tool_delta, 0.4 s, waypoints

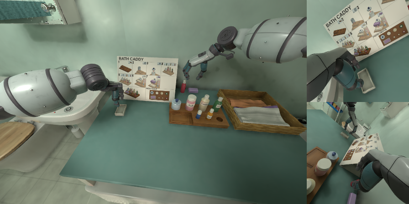R 253 342 630, 3 99 15, -98 0 20, 40, tips 22 28 154, 30 88 154, 5 88 155. L -212 441 511, 0 100 -1, -4 -1 -100, 41, tips 22 -27 153, 30 -88 155, 5 -89 154. Base. Head -6 41. Camera 527, 0 66 75, 100 0 0

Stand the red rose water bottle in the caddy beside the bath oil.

R433525543500499500499t500500500i500500500m500500500 L500500500500500500501t500500500i500500500m500501500 B500500500
